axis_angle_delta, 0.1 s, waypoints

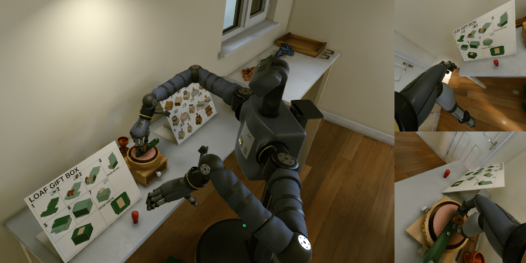R 539 -223 962, -1 0 -100, 55 84 -1, 21, tips 16 27 125, 24 62 126, 7 64 125, -10 41 57, -21 40 52. L 454 285 1138, 0 0 -100, -98 18 0, 96, tips 15 28 114, 21 -121 114, 4 -122 115, -13 -122 112, -29 -118 91. Base. Camera 546 941 1954, -18 -77 -61, -98 17 7

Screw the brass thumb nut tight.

right position: 0.1 -0.1 0.1; rotation: 0.00 -0.03 -1.00 10.9; gripper: 0.7; thumb: 0.1 1.4 -0.4; index: -0.2 -0.9 -0.3; middle: 0.0 -0.7 -0.3; ring: 0.0 0.0 0.0; little: 0.0 0.0 0.0
left position: 0.1 -0.1 0.0; rotation: 0.87 0.16 0.46 0.5; thumb: 0.0 0.0 0.0; index: 0.0 0.0 0.0; middle: 0.0 0.0 0.0; ring: 0.0 0.0 0.0; little: 0.0 0.0 0.1
base: 0.0 0.0 -0.1
